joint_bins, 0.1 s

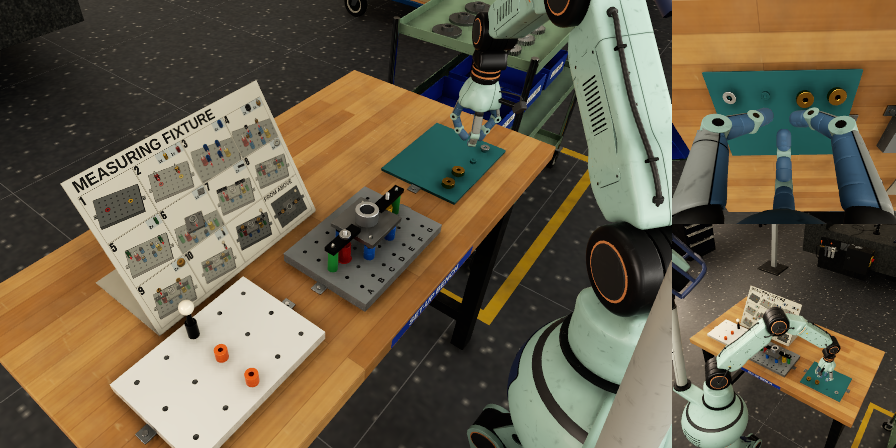R joints 43 37 87 7 51 -106, 402 -383 933, 0 0 -100, 51 86 0, 20, tips 0 -22 144, 14 8 143, -13 7 143. Torso joints 281. Base. Camera 4 610 1619, 45 -57 -69, -78 -63 1

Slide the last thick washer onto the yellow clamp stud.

134 138 114 128 133 123 54 128 124 130 133 131 130 123 131 130 128 128 128 128
